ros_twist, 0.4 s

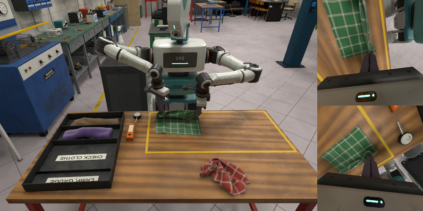R 335 -116 896, -9 10 -99, -74 -68 0, 2. L 371 95 900, -34 3 -94, -94 9 34, 2. Base. Camera 1299 -106 1535, -85 -2 -53, -1 100 -2

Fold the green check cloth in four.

right_twist: {linear: {x: 0.055, y: -0.007, z: -0.026}, angular: {x: 0.00, y: 0.08, z: 0.02}}
right_gripper: {position: 0.003}
left_twist: {linear: {x: 0.067, y: -0.008, z: -0.031}, angular: {x: 0.03, y: 0.24, z: -0.04}}
left_gripper: {position: 0.000}
cmd_vel: {linear: {x: 0.000, y: 0.000}, angular: {z: 0.000}}
